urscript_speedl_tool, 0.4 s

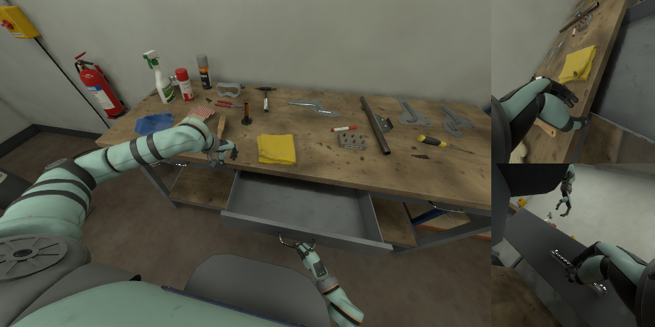R 180 660 140, -36 64 68, -16 -76 63, 0, tips 13 40 103, 17 48 104, 4 33 99. L -67 455 382, 0 100 0, -67 0 -74, 30, tips 13 -18 104, 18 -61 105, 3 -61 105. Base. Head 12 48. Camera 702, -1 78 63, 100 1 0

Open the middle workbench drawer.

speedl(in_tool([0.017, -0.018, -0.017, 0.00, 0.00, 0.00]), a=5) # right
rq_move(254) # right
set_thumb([0.000, 0.000, 0.000]) # right
set_index([0.000, 0.000, 0.000]) # right
set_middle([0.000, 0.000, 0.000]) # right
speedl(in_tool([0.000, 0.000, 0.000, 0.00, 0.00, 0.00]), a=5) # left
rq_move(158) # left
set_thumb([0.000, 0.000, 0.000]) # left
set_index([0.000, 0.000, 0.000]) # left
set_middle([0.000, 0.000, 0.000]) # left
set_base([0.000, 0.000, 0.000])
set_head([0.00, 0.00])
